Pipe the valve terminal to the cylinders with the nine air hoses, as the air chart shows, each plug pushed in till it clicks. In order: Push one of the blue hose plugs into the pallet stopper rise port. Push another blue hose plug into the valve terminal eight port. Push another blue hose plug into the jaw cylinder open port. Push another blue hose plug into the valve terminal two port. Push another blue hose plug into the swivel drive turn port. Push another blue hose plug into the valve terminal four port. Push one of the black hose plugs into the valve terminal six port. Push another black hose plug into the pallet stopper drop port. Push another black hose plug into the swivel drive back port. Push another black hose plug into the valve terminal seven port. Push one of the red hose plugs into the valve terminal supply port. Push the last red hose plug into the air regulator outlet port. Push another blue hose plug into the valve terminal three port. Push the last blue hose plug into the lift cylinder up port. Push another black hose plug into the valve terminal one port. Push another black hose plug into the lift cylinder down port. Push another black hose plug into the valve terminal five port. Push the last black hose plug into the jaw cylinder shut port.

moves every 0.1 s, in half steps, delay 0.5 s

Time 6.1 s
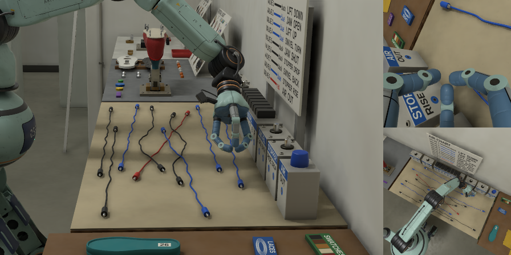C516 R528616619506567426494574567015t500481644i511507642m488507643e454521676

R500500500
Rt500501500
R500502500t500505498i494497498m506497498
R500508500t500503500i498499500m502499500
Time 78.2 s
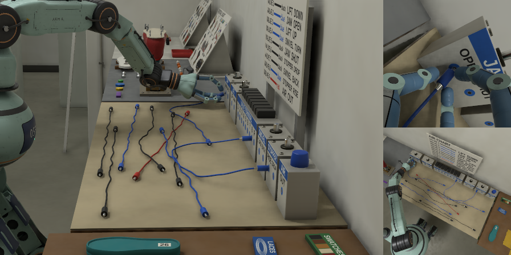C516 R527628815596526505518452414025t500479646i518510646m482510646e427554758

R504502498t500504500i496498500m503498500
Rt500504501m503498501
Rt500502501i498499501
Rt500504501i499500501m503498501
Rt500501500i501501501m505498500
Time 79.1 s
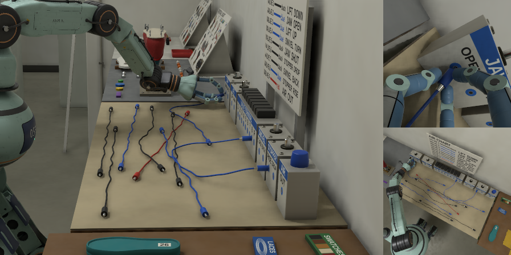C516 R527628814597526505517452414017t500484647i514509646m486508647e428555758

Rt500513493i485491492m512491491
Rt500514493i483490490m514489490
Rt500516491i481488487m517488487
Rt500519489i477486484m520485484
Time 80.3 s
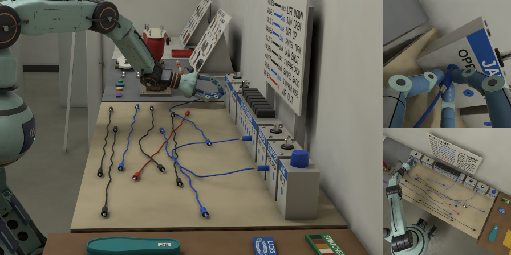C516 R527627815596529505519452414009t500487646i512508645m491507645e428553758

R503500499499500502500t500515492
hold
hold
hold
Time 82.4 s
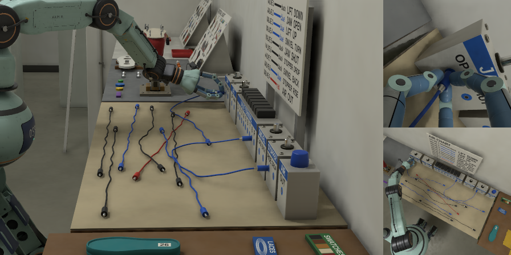C516 R528625815594535506523453415008t500487646i508507644m489504645e428550757

hold
hold
hold
R506506499500500496500
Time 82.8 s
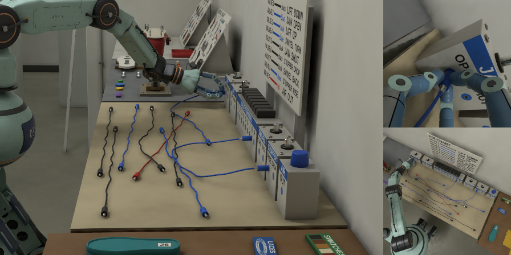C516 R528625815594535506523453415008t500487645i509508644m489505645e429550757

R504508498501498487500
R504510498500498481500
R502512497500500481500
R504510498501500484500
R507508497t500520489i477486483
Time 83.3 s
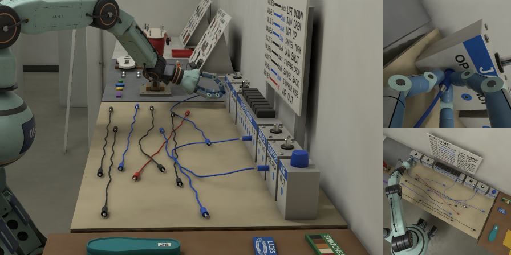C516 R528625815594534506523453415008t500487645i509508644m489505645e428550757

R508506498
R510506499
R512506500t500519489m523485482
R513506499
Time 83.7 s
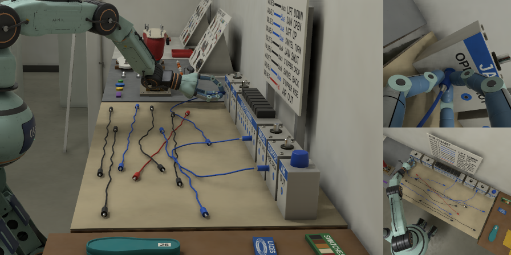C516 R528626815597521507517451415008t500488645i509507644m490506645e428557758

R515506498
R517506499
R520508498i479485483m525486482
hold
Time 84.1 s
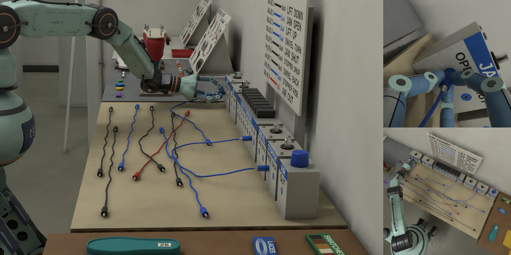C516 R528626815598519507516451414008t500488645i509508644m490506645e428558758

hold
R518504497
hold
R517502496
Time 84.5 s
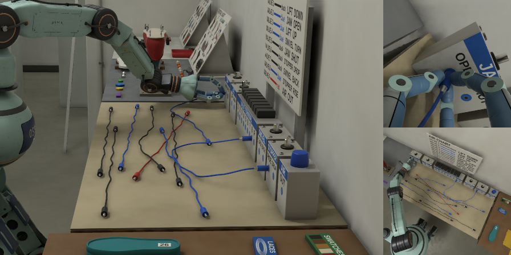C516 R529626815598519507516450415008t500488645i509508644m489506645e428559758

R518500495
R518498497
hold
R515498498
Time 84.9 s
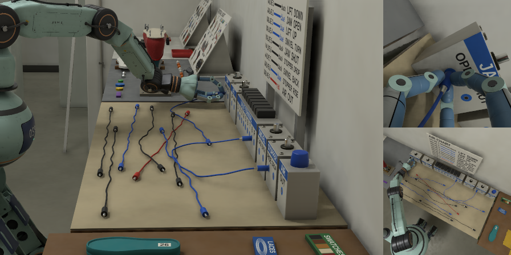C516 R529626815598519507516451415008t500488645i509508644m490506645e428558758

hold
hold
hold
hold
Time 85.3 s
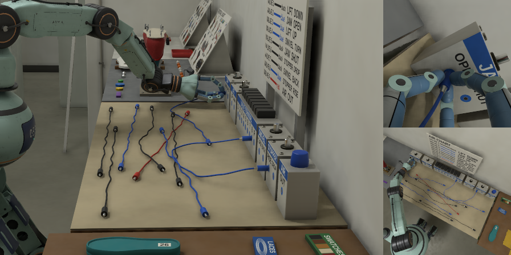C516 R530626815598519507516450415007t500488645i509507644m490505645e428558758

R508498498
R505498496
R502498497
R498498496
R495498497
R492498497
R492498497
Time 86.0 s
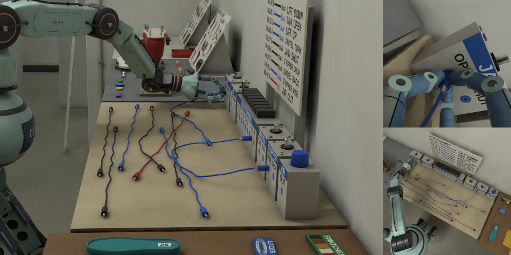C516 R529626815598520507516450415007t500487645i509507644m490505645e428557758

hold
hold
hold
hold
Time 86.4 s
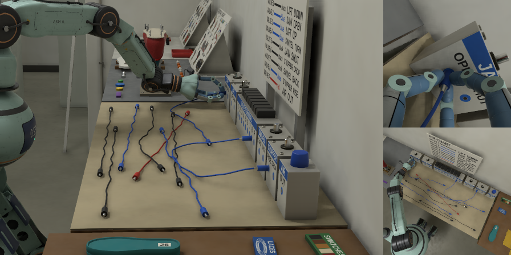C516 R529626814598520507516451415007t500487646i509507644m490505645e428556758

R494498498t500511494i489493493m513492492
Rt500499500i499500500m501500500
R485498498t500498500i502501500m498501500
R473496497t500496500i503502500m497502500
R459484493502502501500
R453472485502508501500
R457452471502518504500t500499500i503501501m497502500
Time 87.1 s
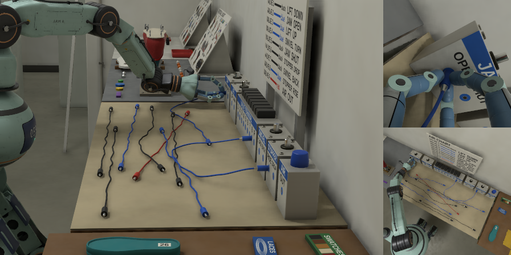C516 R529626814598520507516451415009t500486646i509507644m489506646e428556758

R466436460505528508500t500499501i504501502m497502501
R478434456506534509500t500498501i504501502m497502501
R487446454506538509500
R491468447506538509500t500499500i502501501m498501500
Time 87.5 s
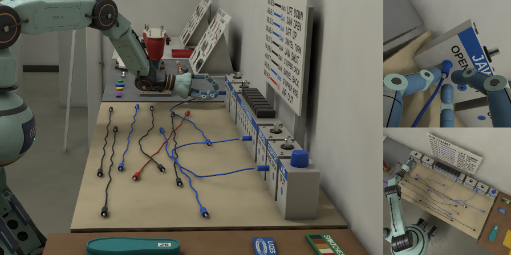C516 R521623812598520505514451414016t500482646i512508644m487508646e426547759

R489486439506536509500
R490496430506536509500
R492500422506538509500
R494504416506538509500
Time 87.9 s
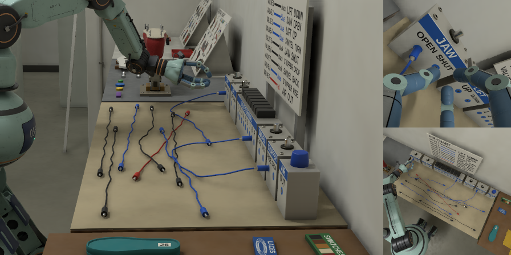C516 R515610802595526484497456410021t500481647i516509646m484509646e423533759

R494506411506536509500
R500504410505534508500
R506504407505534508500
R510504409506532506500
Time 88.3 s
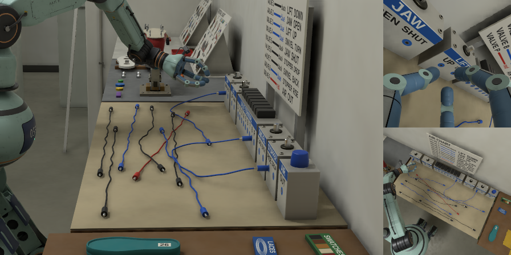C516 R513609786586533461476459412023t500480647i517510647m483510646e424529757

R508506408506532506500
R506506404505530508500
R502506402505530508500
R502508402506528506500
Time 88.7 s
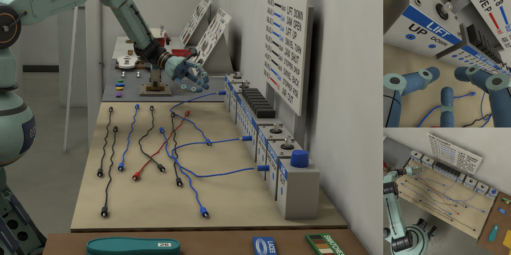C516 R512610769574539445459461418024t500480647i517510647m483510646e427526754

R506508404506528506500
R505508406505530508500
R501510408505530508500
R500512410505528508500
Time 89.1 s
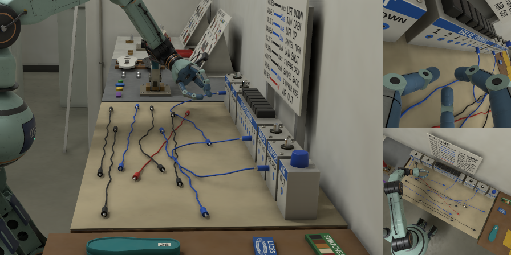C516 R513611748557545431443462427024t500480647i517510647m483510646e433523746

R502516414506528506500
R503536419506526506500
R504556429504522505500
R504560448502516504500
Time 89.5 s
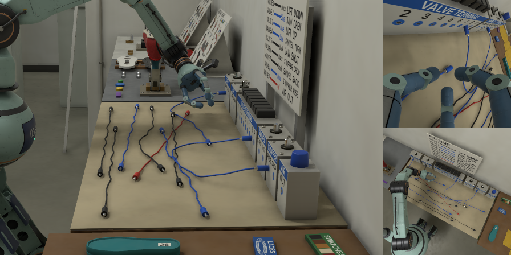C516 R513614724537551422429461442024t500480647i517510647m483510646e441521735

R502556463502512504500
R501540479502506501500
R500524488502504501500
R499510497
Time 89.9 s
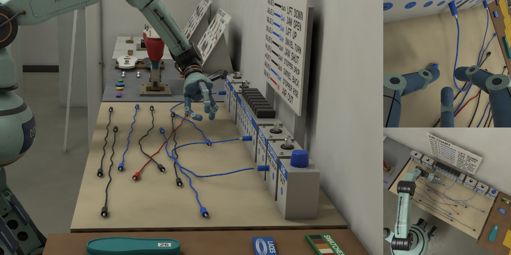C516 R513620708521555419421460453024t500480647i517510647m483510646e445523728

R500504500500500500500
hold
R500500500
hold
